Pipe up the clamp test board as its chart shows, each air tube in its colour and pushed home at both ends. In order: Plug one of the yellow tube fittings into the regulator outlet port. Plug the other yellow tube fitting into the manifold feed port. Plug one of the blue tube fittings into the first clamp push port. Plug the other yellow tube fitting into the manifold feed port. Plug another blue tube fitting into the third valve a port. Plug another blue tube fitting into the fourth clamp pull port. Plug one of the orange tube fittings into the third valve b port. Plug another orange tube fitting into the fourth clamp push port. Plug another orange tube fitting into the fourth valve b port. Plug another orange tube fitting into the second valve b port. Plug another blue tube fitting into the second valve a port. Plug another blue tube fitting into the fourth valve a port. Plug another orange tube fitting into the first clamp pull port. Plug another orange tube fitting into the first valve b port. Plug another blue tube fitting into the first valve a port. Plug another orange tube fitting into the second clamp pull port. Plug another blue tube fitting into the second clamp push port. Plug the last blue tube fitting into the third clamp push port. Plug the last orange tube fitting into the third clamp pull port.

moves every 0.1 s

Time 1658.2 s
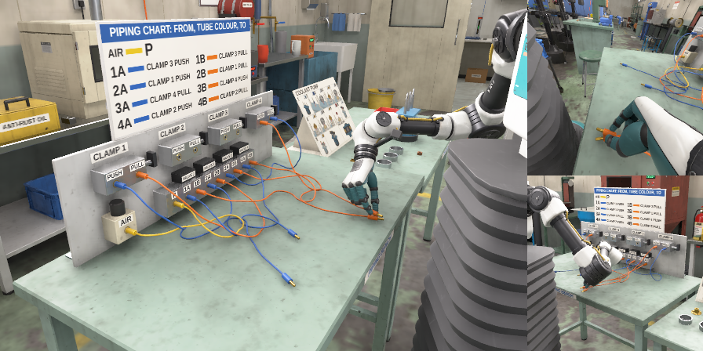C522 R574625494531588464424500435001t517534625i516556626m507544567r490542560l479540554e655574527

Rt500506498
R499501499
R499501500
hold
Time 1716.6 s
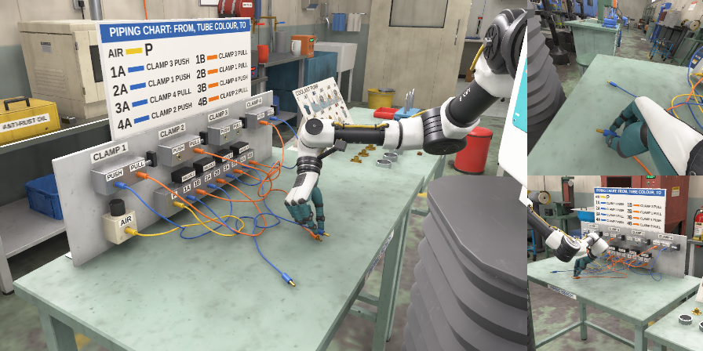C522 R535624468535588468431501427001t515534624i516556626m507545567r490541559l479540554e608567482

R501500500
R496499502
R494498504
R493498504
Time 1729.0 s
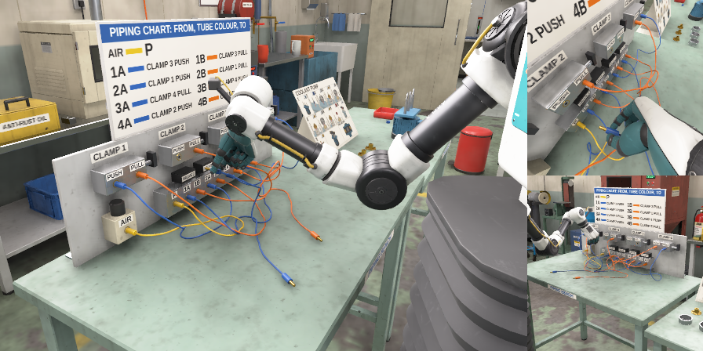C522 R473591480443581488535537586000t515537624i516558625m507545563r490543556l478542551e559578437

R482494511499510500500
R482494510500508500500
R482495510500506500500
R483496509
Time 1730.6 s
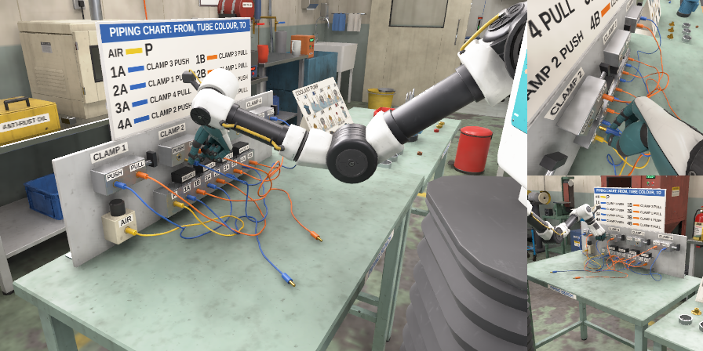C522 R459589488442581494545538581000t515537624i516558625m507545563r490543556l478542551e546566439

R494496503498503497500
R493495503499503497500
R495496503
hold
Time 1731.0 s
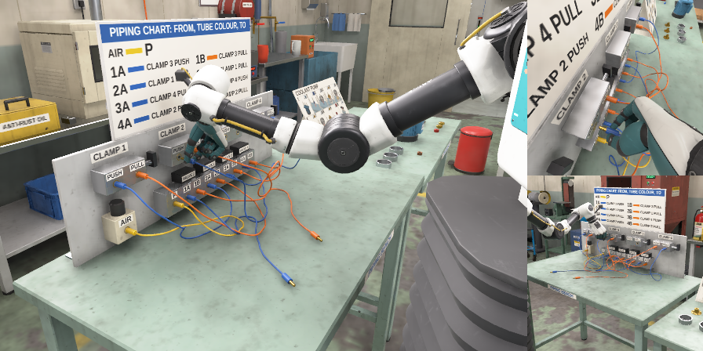C522 R456588490445583495549537579000t515537624i516558625m507545563r490543556l478542551e541560440

hold
R501498499
hold
hold
R500498498
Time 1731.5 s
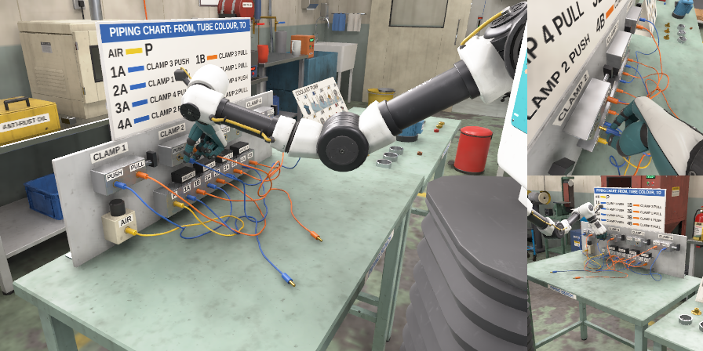C522 R456588490445583495549537579000t515537624i516558625m507545563r490543556l478542551e541560440

R499498498
R499498499
R499498501
R499498501
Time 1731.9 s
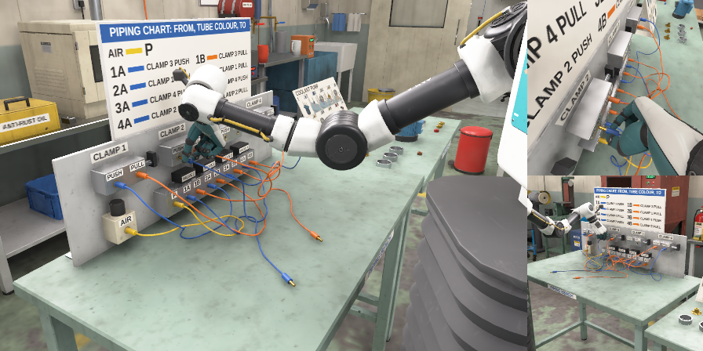C522 R455588490445583495549537579000t515537624i516558625m507545563r490543556l478542551e541559440

R498498501
hold
hold
hold
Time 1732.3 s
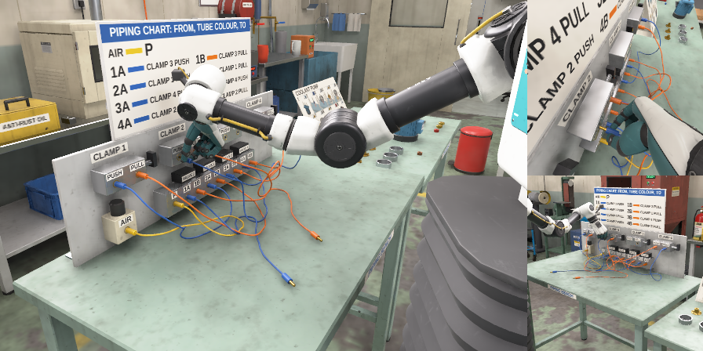C522 R455588491445583495549537579000t515537624i516558625m507545563r490543556l478542551e540558440

R500498500
hold
R499497501
R499497501
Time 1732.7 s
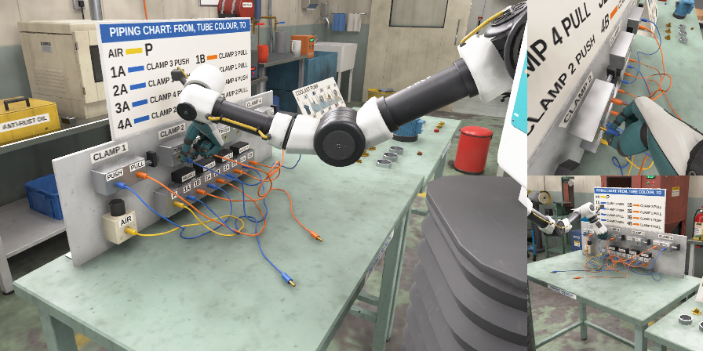C522 R454588491445583495549537579000t515537624i516558625m507545563r490543556l478542551e539558440

Rt503513496i502486495
hold
R500498499
hold
hold
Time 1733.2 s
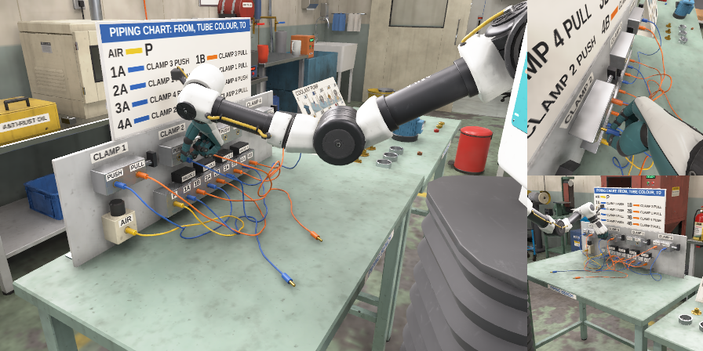C522 R454588491445583495549537579000t514536624i516558625m507545563r490543556l478542551e539557440

R499498499
R498498500
hold
R498497500
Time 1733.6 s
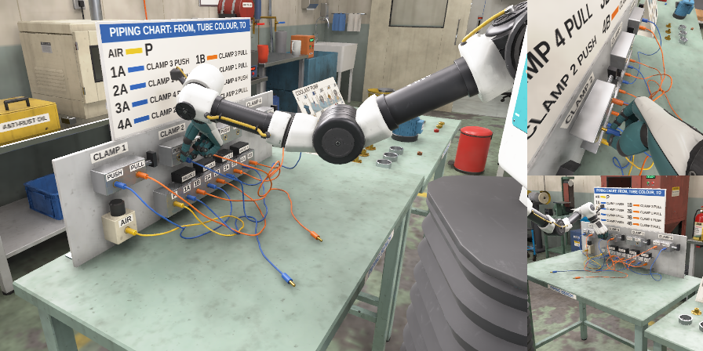C522 R454588492445584495549537579000t514537624i516558625m507545563r490543556l478542551e539556440

hold
R498497500
R498498500t505513496
hold
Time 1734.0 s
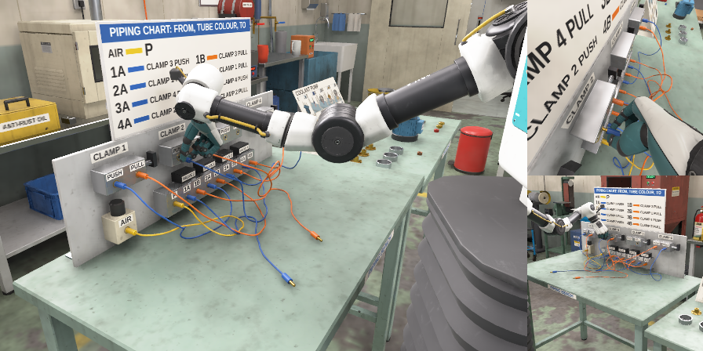C522 R453588492445584495549537579000t514537624i516558625m507545563r490543556l478542551e538556440

hold
R499497499
R501497499
R501497498
